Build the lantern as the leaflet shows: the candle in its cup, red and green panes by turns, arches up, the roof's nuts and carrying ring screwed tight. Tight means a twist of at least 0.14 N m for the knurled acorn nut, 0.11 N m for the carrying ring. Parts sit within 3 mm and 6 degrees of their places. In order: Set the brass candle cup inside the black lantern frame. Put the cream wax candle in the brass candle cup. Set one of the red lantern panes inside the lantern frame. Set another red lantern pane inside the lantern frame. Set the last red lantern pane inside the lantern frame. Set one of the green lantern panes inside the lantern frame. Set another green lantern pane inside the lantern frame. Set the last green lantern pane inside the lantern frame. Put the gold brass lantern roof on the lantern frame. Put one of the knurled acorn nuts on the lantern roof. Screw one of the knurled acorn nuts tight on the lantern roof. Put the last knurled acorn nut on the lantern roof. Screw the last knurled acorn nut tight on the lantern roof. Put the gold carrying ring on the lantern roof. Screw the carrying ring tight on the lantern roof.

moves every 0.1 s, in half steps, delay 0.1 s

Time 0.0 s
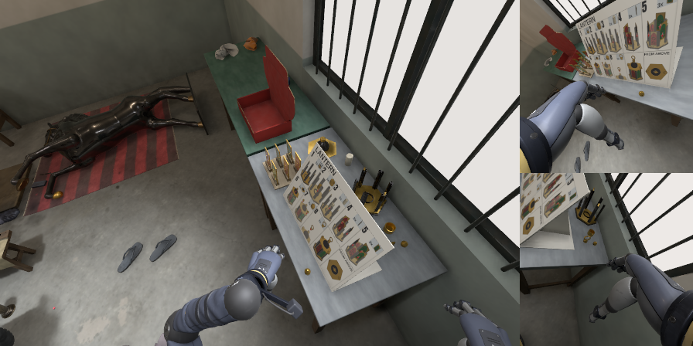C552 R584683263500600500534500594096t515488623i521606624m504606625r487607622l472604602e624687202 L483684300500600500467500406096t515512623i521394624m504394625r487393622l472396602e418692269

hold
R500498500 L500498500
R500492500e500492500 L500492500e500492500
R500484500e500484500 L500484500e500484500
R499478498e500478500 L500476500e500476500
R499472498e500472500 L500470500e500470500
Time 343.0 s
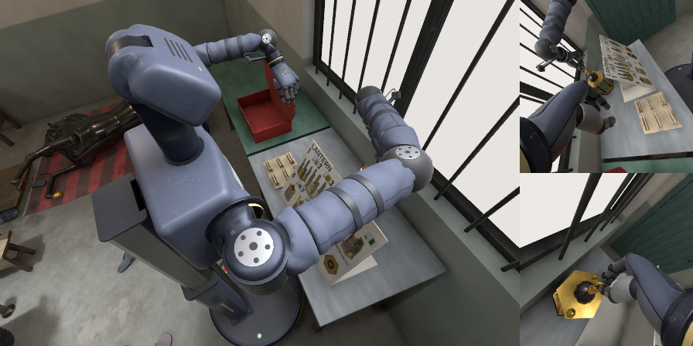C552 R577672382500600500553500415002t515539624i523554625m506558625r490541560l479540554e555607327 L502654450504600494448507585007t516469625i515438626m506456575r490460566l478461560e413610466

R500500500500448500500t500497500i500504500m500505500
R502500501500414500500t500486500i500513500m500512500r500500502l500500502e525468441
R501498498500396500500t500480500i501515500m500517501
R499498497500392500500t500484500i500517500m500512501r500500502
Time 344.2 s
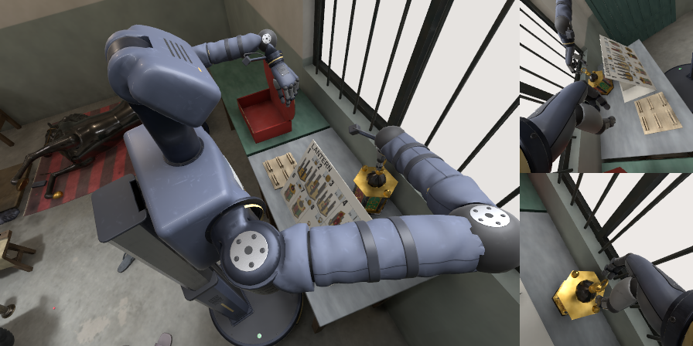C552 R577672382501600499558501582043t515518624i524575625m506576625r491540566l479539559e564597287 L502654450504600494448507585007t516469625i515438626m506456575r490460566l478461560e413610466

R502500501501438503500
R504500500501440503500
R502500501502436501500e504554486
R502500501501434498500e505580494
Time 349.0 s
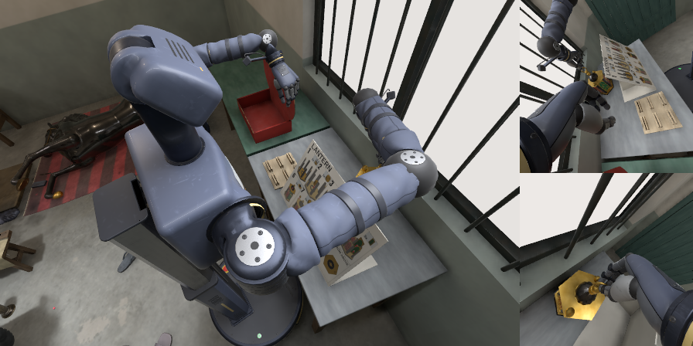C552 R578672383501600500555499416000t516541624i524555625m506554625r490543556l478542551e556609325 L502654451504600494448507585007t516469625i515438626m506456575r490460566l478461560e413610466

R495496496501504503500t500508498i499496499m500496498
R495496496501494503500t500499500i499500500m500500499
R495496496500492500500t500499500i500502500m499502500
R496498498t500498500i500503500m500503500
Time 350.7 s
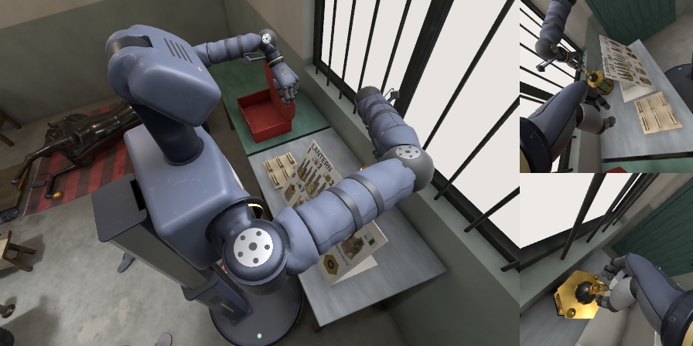C552 R578672383500600500558500419039t515520624i524574625m506574625r490540566l478540559e555607327 L502654451504600494448507585007t516469625i515438626m506456575r490460566l478461560e413610466

R501498498500398500500
R499498497500396500500l501499501
R499500497500396500500e525474414
R500500500500396500500
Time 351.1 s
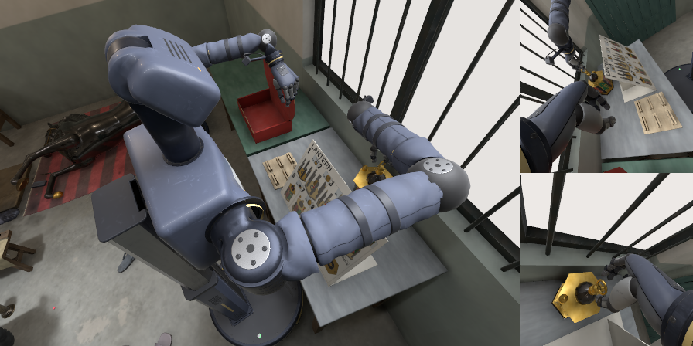C552 R578671383500600500598500481040t515519624i524574625m506575625r490540566l479539559e561601313 L502654450504600494448507585007t516469625i515438626m506456575r490460566l478461560e413610466

R500498500500396500500
R500500500501396503500e511494415
R501500498501396503500
R501498498502400501500e501488436
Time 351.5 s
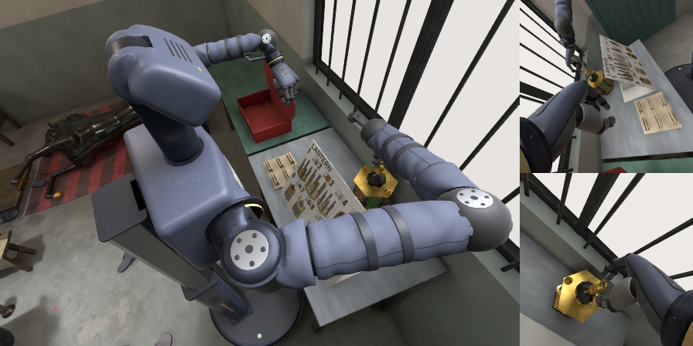C552 R578672383500600499584501555040t515519624i524574625m506575625r490540566l479539560e564598295 L502654450504600494448507585007t516469625i515438626m506456575r490460566l478461560e413610466

R501498498502416501500e498482462
R502498501502432501500
R501500503502438501500
R504500502502438501500
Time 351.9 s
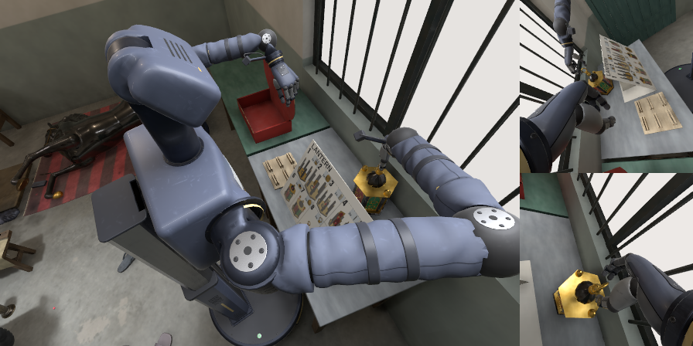C552 R577671383500600499538501592040t515519624i524574625m506575625r490540566l479539560e564595285 L502654450504600494448507585007t516469625i515438626m506456575r490460566l478461560e413610466

R504498500502440501500e504546486
R503500499500440500500e504570491
R500502500500434500500t500505500i500495500m500495500e501588503
R500500500500422500500e497594525
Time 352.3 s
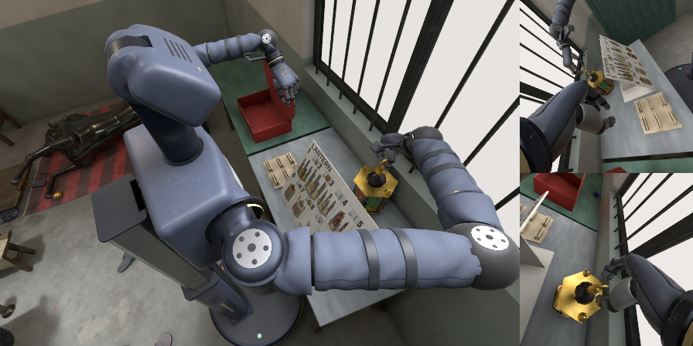C552 R578671383500600499495501600040t515519624i524574625m506574625r490540566l479539560e565604283 L502654450504600494448507585007t516469625i515438626m506456575r490460566l478461560e413610466

R500500500500420500500t500505500i500495500m500495500
R500500500502448501500t500504500i500495500m500495500
Rt500504500i500495500m500495500
R498500499t500504500i500495500m500495500
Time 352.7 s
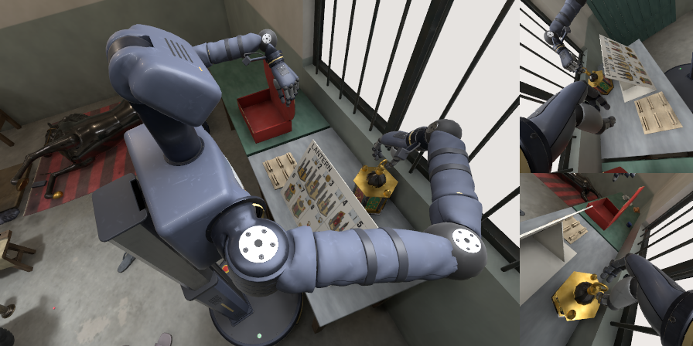C552 R578671383499600500453500588028t515525624i524568625m506568626r490540566l479539560e564618290 L502654451504600494448507585007t516469625i515438626m506456575r490460566l478461560e413610466

R498500499498508499500t500504500i500495500m500495500
R501500498498538499500t500505500i500495500m500495500
R503500499499568497500i500495500m500494500
R500500500501580498500t500505500i499495500m500494500
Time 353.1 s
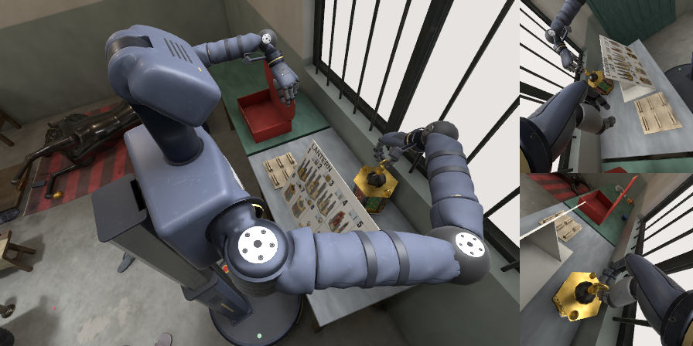C552 R578671383500600499463501593017t515530624i524561625m506562626r490540566l479539560e564617288 L502654450504600494448507585007t516469625i515438626m506456575r490460566l478461560e413610466

R498498499503576499500t500505500i499495500m500494500
R499500497502574501500t500505500i500494500m500499499
R499502497499574502500t500505500i500494500
R498502499500576500500t500501499i500497499m500496498
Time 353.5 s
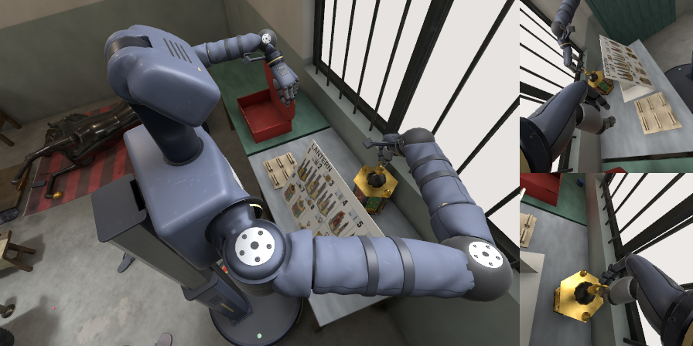C552 R578671383500600500525500597006t515536625i524554626m506560627r490540566l479539560e565611281 L502654450504600494448507585007t516469625i515438626m506456575r490460566l478461560e413610466

R500500500500578500500t501508497i499497498m500490497r500500499l500501499
R500500500500588500500t502515494i498495497m499487495r500500497l500500497
R498500499498600499500t502519493i498493496m499487494
R498498499498606499500i498492496m499490495r500500497l501500497
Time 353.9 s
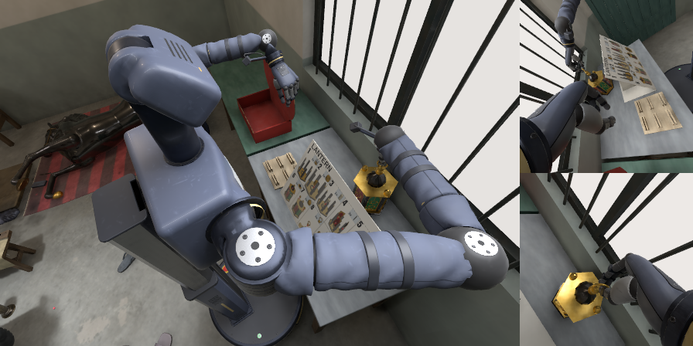C552 R578672383499600500576500565000t515539623i523552625m506556625r490540564l479539558e565611285 L502654450504600494448507585007t516469625i515438626m506456575r490460566l478461560e413610466

R500496500498608499500t502516494r500500497l501501497
R499496502498608499500r500500497e486512595
R499496502498608499500m500491496r500500497l500500498
R497496501498608499500r500500497l500500498e475504596
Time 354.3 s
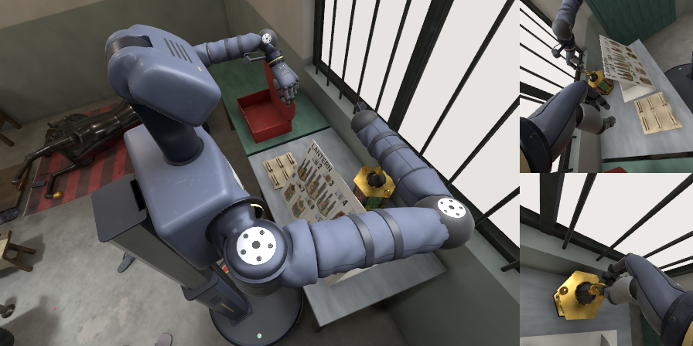C552 R578672383500600501600500493000t515539624i523552624m506555625r490540561l479540555e563614302 L502654450504600494449507585007t516469625i515438626m506456575r490460566l478461560e413610466

R497498501497608501500e471474595
R499496502497606501500e467454595
R497494501497602501500m499492496r500501498l500501499e464462587
R497494501497568501500e473476553
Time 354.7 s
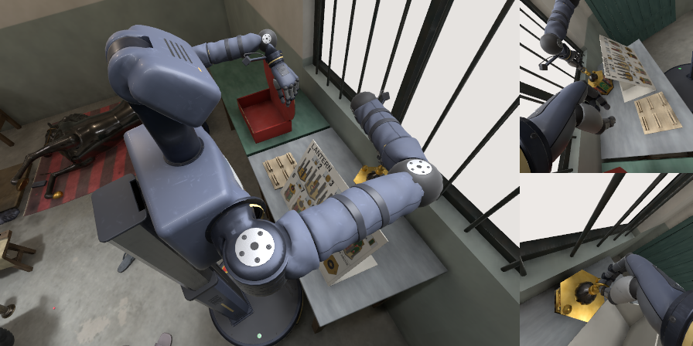C552 R578672382500600501573500431000t515539623i523551624m507555625r490540558l479540553e558611321 L502654450504600494449507585007t516469625i515438626m506456575r490460566l478461560e413610466

R499494502499528502500t502513495i499494498m499493497
R498496499500502500500t501505498i500498499m500496498r500500501
R498496499500494500500t501499500i500501500m500499499r500499501l500499501
Rt501498500i500503500m500501499
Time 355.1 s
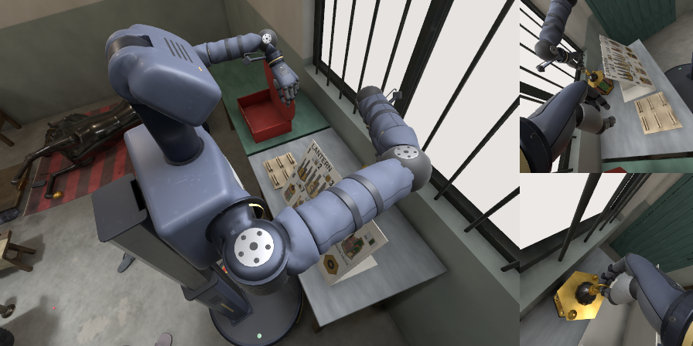C552 R578672382501600500551499414001t514538624i523551624m507557626r490541558l479541552e554608328 L502654450504600494448507585007t516469625i515438626m506456575r490460566l478461560e413610466

Rt501498500i500504500m500502500
Rt501497500i500504500m500503500
Rt501489501i500512501m500511500r500500503l500500502
R498500499t500485500i500517501m500515499r500500504l501499504
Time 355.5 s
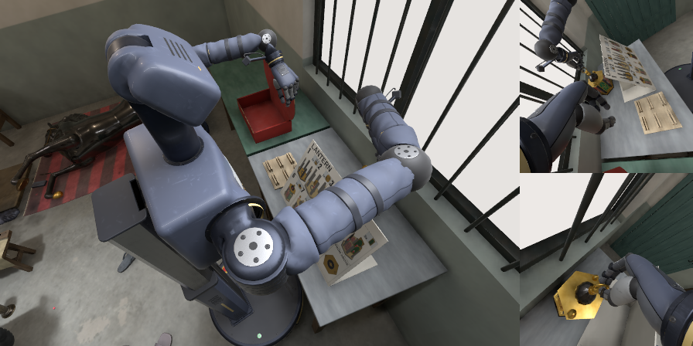C552 R578671383500600500551499414009t515535624i523556624m507561626r491540558l478540553e555608327 L502654451504600494448507585007t516469625i515438626m506456575r490460566l478461560e413610466

Rt500488500m500511499r500499503l500500503
Ri501508500r500500502l500500502
R498500499r500500502l500500502
Rr500500502
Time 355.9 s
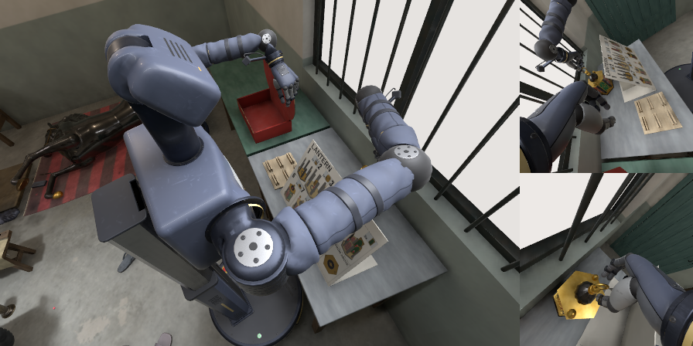C552 R578671383500600500551500414037t515521624i524572625m507574625r491539562l478539557e554608327 L502654450504600494448507585007t516469625i515438626m506456575r490460566l478461560e413610466

Rr500500502l500500502
Rr500500502
Rl501500501
R500500500500478500500t500499500i500501500m499501500r499501501l501500501
R501500498500436500500
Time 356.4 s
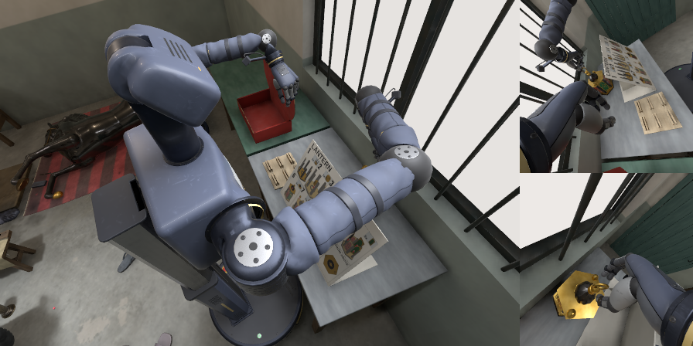C552 R577671383500600500551500414038t515521624i524573625m507574625r491539565l478539559e555608327 L502654450504600494448507585007t516469625i515438626m506456575r490460566l478461560e413610466

R500500496500404500500e531470435
R500498496502390501500
R499498497501388503500e528468412
R500500500500390500500
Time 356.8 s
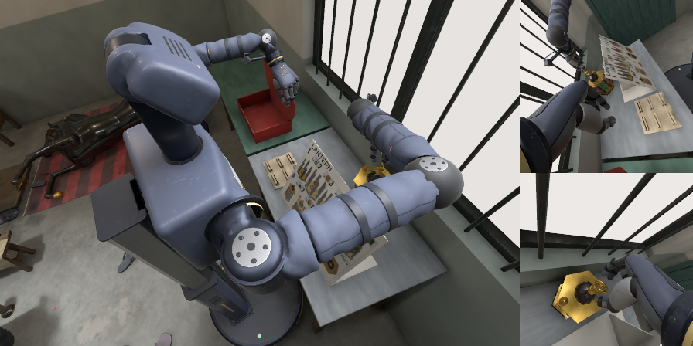C552 R578671382500600500595500469039t515520624i524574625m506575625r490540566l479539560e560602315 L502654450504600494448507585007t516469625i515438626m506456575r490460566l478461560e413610466

R499500502500390500500e518484409
R500500500500390500500
R501498498502394501500e509494411
R501500498502402501500
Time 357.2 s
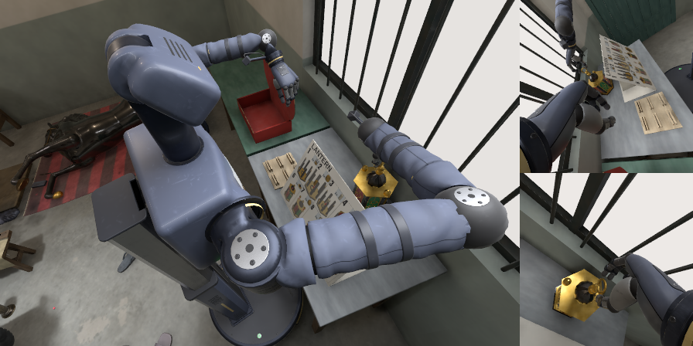C552 R577672383500600499588500548039t515520624i524574625m506575625r490540566l479539560e564599296 L502654451504600494448507585007t516469625i515438626m506456575r490460566l478461560e413610466

R501500498502410501500e499484451
R503500499501422503500
R504496502501432503500
R504498502502438501500
